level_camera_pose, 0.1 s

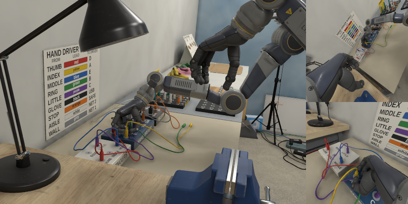R -69 449 1103, 7 86 -50, -99 0 -14, 9, tips 18 30 107, 18 64 108, 7 43 73, -10 40 63, -21 39 58. L 159 162 762, -5 100 -2, 70 2 -72, 47, tips 15 -16 124, 21 -78 125, 4 -78 126, -12 -78 122, -27 -80 110. Base. Camera 500, 2 28 96, 100 -6 0
R483612526507586450401500486009t500500500i500500500m500500500r500500500l500500500 L540540440495600498570502428047t500500500i500500500m500500500r500500500l500500500 B500500500

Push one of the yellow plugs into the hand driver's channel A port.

R483612526507586450401501486011t500499500i499503500m500501501r500500501l500500502 L540540441495600498570502428047r499500500
